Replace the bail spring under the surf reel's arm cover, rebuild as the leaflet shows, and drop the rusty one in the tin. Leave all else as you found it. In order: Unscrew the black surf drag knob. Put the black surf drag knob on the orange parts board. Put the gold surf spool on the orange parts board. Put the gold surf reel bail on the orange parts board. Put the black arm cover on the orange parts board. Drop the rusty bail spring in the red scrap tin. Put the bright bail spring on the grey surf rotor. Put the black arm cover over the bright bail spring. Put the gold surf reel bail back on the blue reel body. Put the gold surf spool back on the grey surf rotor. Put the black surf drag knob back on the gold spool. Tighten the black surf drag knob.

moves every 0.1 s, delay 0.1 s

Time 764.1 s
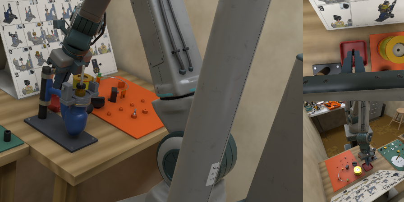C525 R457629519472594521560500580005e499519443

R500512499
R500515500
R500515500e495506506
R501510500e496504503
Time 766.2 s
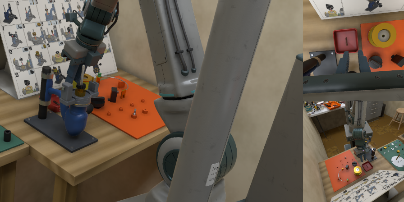C525 R469622518479597515560500580020e504516439

R559498500495500493494
R559501501495500492500
R557506501495500492500
R554513501495500493500
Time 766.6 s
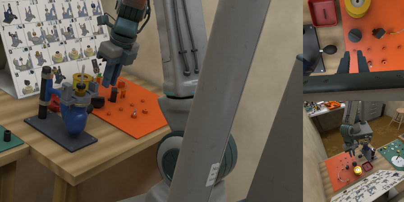C525 R495620517489599508560500580016e510513440

R543519501495500494500
R527522500497501495500
R512518500498500497500
R504510500499500498500
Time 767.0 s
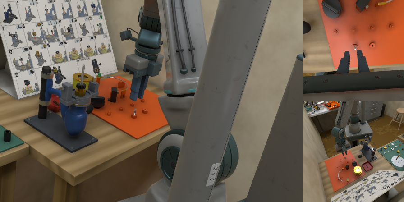C525 R513627517498600502561500579016e511516446

R501504501
hold
R500500500
hold
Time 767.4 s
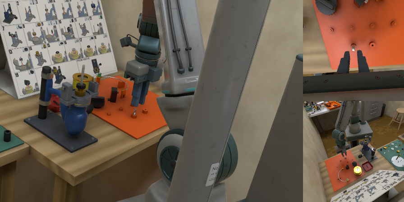C525 R514630517499600500561500579016e510517448

hold
R500505500
R500511500
R500514500
R500513500
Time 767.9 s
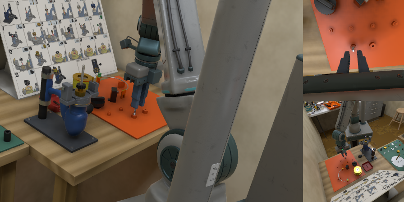C525 R514632517499600501561500579016e509518449

R500509500
R500504500
R500501500
hold
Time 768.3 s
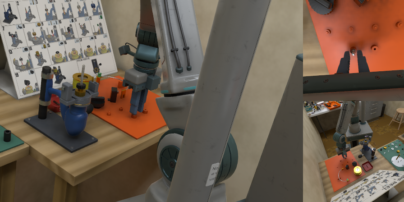C525 R514636517499600501561500580016e508519451

R500500500500500500484
hold
hold
hold
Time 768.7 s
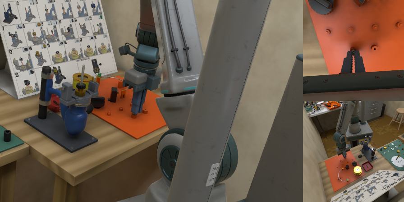C525 R514636517499600501561500580005e508519451

hold
hold
R500493500
R500483499e501494490
R497470495
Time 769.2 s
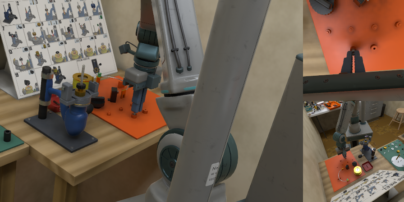C525 R514634517499600501561500579005e509519451

R492460490
R486456481
R480456473
R476460467
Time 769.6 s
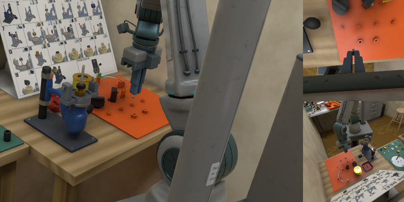C525 R509618511499600501561500579005e512512439

R474464465
R472467464
R471469463
R472472463
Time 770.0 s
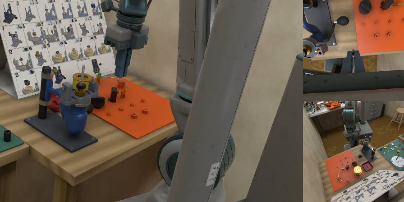C525 R497602497499600501561500579005e523505423

R474477466
R480490475
R487503484
R494507493
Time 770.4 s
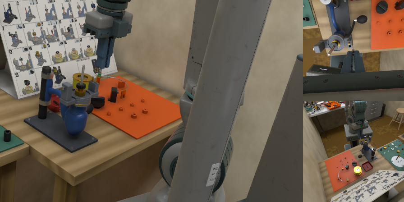C525 R487595484499600501561500579005e533503416

R498505497
hold
hold
hold
R500505501500499500500
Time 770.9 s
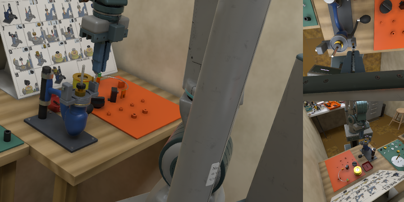C525 R486597483499600500561500579005e532503416

R500510501
R500512500
R500510500
R500510500
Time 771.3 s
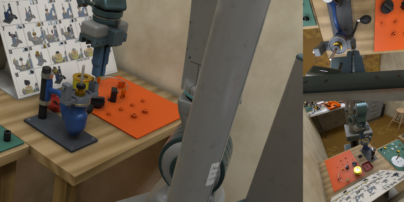C525 R486600483499600500560500580005e530503417

R500510500
R500507500
R500504500
hold
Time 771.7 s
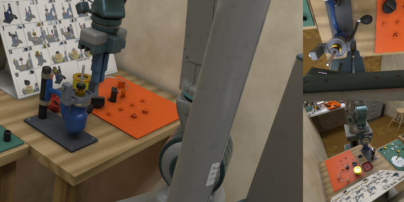C525 R486604483499600500560500580005e528504418

hold
hold
R500500500500500500514
R500500500500500500511
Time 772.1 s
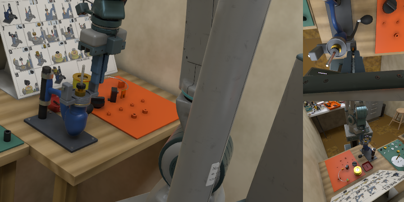C525 R486604483499600500560500580005e528504418

hold
hold
R500496500
R500488500500499500500
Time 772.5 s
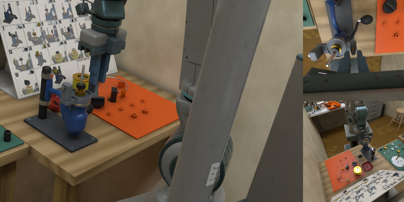C525 R486604483499600500560500580016e528504418

R501480507500496500500
R503475520500491500500
R505481535500487500505
R507493547500485500500
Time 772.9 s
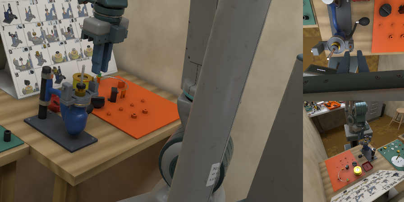C525 R486597487499600500555500584016e529504418

R507505554500484500504
R508512555500484500500e459516532
R508516554501484500507
R507519553501484500500
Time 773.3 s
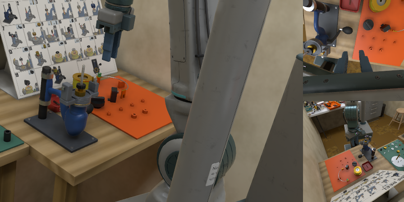C525 R490597508499600500534501594025e515508429

R507524550501484500507
R507531546501483500500
R505538538501484500500
R503545530500484500500
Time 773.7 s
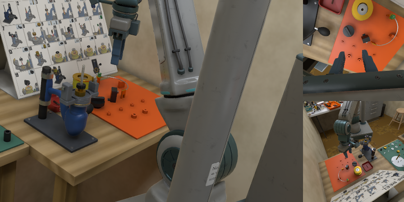C525 R494607529500600500510500600039e506518447

R502542519500486501500
R500534509501490501500
R500521503501494500504
R499511501501497500500
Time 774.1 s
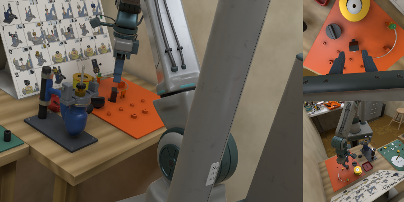C525 R496624539499600500490500600039e504527460

R500505500501499500497
hold
hold
hold
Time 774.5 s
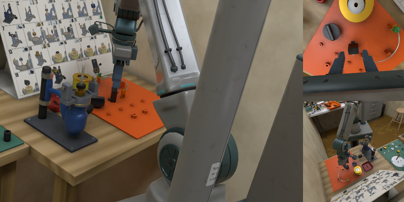C525 R496628539499600501487499599040e503528461

hold
hold
R500507500
R500515500500499500500e494507505
R500520500
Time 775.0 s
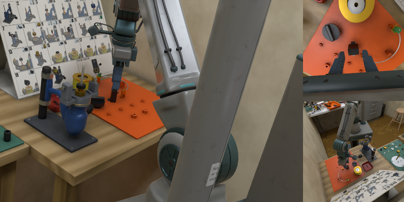C525 R496629539499600501487499599040e503528461

R500519500
R500513500
R500506501
R500502500
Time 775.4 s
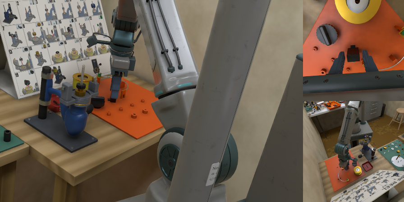C525 R495636539499600501486499599040e501531464

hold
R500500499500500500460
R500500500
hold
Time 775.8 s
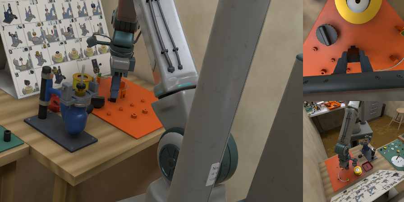C525 R495637539499600501486499599026e501531464

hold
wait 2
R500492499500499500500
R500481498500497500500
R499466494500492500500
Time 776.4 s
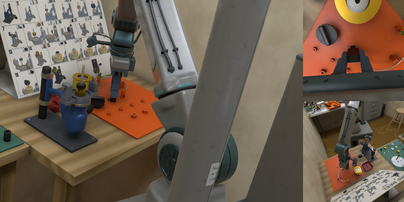C525 R495636539499600501486499599026e502531463

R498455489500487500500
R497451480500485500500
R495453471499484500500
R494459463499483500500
